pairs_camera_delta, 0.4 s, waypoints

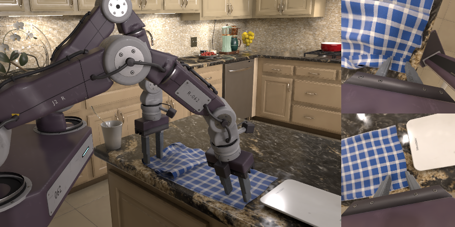R 180 213 870, 28 81 52, 73 18 -66, 46. L -60 150 1112, 2 96 29, -72 21 -66, 46. Camera 480, -3 -96 -28

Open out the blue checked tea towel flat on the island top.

R: position x=-3 y=+8 z=+2 rotation rx=+0.0 ry=-0.1 rz=-0.2 grip=-11 | L: position x=-1 y=+9 z=+1 rotation rx=-0.3 ry=-0.1 rz=-0.6 grip=-10
